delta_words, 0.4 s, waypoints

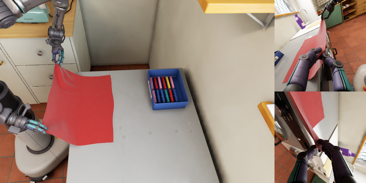R -296 665 287, 85 51 -13, 51 -86 -8, 0, tips 0 -3 97, 8 0 98, -8 2 98. L -321 669 618, 24 22 -95, -87 48 -10, 0, tips 0 4 97, 8 -2 98, -8 -2 98. Camera 776, 5 81 58, 100 -6 0

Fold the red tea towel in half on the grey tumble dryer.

R left 11 up 44 away 2 tipaway 1 tipleft 6t500519489i500485491m500483490 L left 4 up 42 away 4 tipnear 8 cw 1 tipleft 25t500480488i500516490m500517490
